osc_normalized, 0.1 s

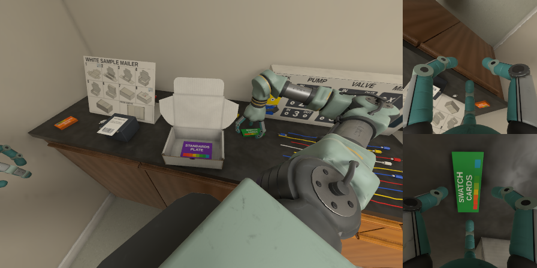R 287 -542 30, 0 -1 -100, -41 91 -1, 84, tips 0 -50 146, 43 25 147, -44 25 147. L 562 214 147, 6 -18 -98, -18 96 -19, 50, tips 0 33 146, 29 -16 147, -28 -17 146. Base. Head -41 46. Camera 86 -55 490, 52 -46 -72, -66 -75 0

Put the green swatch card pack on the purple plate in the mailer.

[0.001, 0.003, -0.008, 0.000, 0.000, 0.000, -0.19, 0.000, 0.000, 0.000, 0.000, 0.000, 0.000, 0.000, 0.000, 0.000, -0.002, 0.001, 0.001, 0.000, 0.000, 0.000, 0.29, 0.000, 0.000, 0.000, 0.000, 0.000, 0.000, 0.000, 0.000, 0.000, 0.000, 0.000, 0.000, 0.000, 0.000]
